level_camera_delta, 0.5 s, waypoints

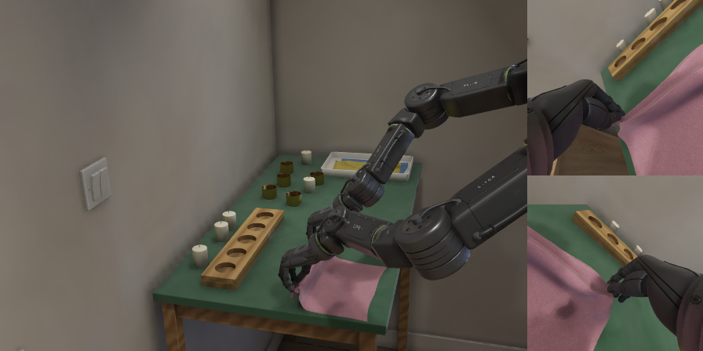R 105 699 1354, -13 99 5, -94 -14 32, 0, tips 15 43 104, 19 51 108, 2 40 104, -10 38 102, -23 73 92. L 38 699 1169, -13 99 4, 94 13 -32, 0, tips 10 -39 103, 18 -38 104, 3 -45 105, -11 -38 102, -23 -40 92. Base. Camera 749, -2 35 94, 100 5 0

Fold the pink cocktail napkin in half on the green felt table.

R512474496502499506500t503530482i497475489m502494497r500501500l500500500 L515475495502500506501t507474485i497515492m501510495r500500500l500500500 B500500500
